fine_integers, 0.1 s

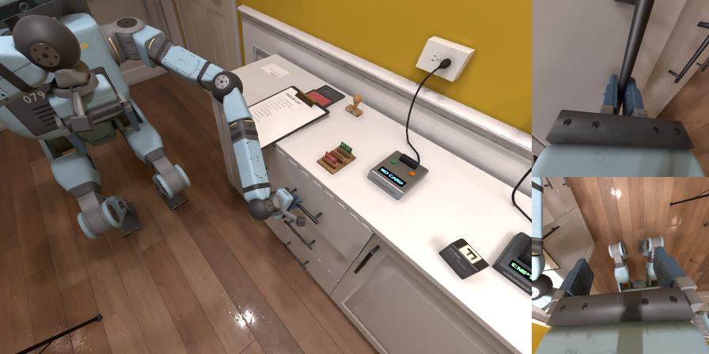R 587 66 485, 0 0 -100, 0 -100 0, 94. L 772 457 82, 3 84 -54, 0 -54 -84, 12. Camera 1096 89 818, -50 37 -78, 61 79 -2
58658,6633,48476,31399,-30,-3,9400,77169,45702,8153,-21425,184,-346,1170

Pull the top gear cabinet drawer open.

58640,6532,48493,31413,-30,-1,9400,77108,40834,8155,-21439,168,-359,0
